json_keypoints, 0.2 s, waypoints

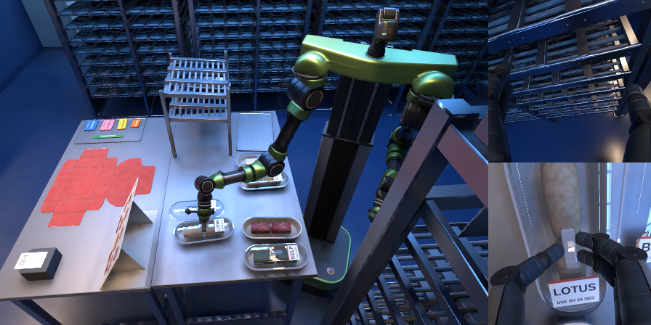R 504 -543 81, -1 -14 -99, -88 -47 8, 12, tips 0 -14 143, 12 14 146, -12 15 145. L 380 249 204, 73 46 -51, 32 -88 -35, 126, tips 0 75 145, 12 -74 147, -12 -74 147. Base. Camera 1202 -67 1289, -67 -26 -69, -36 93 0
{"right": {"points": [505.7, -526.1, 199.6, 518.2, -535.7, 79.6, 490.3, -550.7, 82.1], "thumb": [0.0, -14.3, 143.1], "index": [11.5, 14.4, 145.9], "middle": [-11.5, 14.8, 145.5]}, "left": {"points": [292.9, 193.1, 264.9, 403.6, 184.1, 178.9, 357.0, 313.0, 229.4], "thumb": [0.0, 75.2, 145.4], "index": [11.5, -74.1, 146.5], "middle": [-11.5, -74.1, 146.5]}, "base": [0.0, 0.0, 0.000]}

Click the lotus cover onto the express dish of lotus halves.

{"right": {"points": [505.4, -526.3, 204.5, 519.6, -535.0, 84.3, 488.3, -551.7, 87.1], "thumb": [0.0, -16.3, 143.1], "index": [11.5, 17.4, 145.9], "middle": [-11.5, 17.8, 145.5]}, "left": {"points": [292.9, 193.0, 264.8, 403.5, 183.9, 178.8, 356.9, 312.8, 229.3]}}
